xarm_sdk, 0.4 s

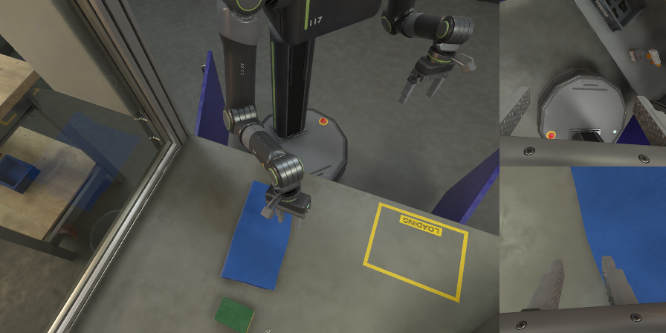R 505 -299 811, 28 -7 -96, -75 -63 -18, 40. L 305 236 853, 19 -26 -95, 3 -96 27, 110. Camera 739 -429 1666, -46 9 -88, 37 93 -9
right.set_servo_cartesian([505.1, -299.0, 811.0, -169.5, -13.4, -52.4])
right.set_gripper_position(309)
left.set_servo_cartesian([304.7, 236.3, 852.8, 164.0, -10.1, 4.4])
left.set_gripper_position(850)

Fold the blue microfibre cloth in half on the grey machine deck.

right.set_servo_cartesian([583.7, -360.6, 790.3, -175.9, -10.2, -45.6])
right.set_gripper_position(310)
left.set_servo_cartesian([304.7, 236.2, 852.8, 164.1, -10.1, 4.4])
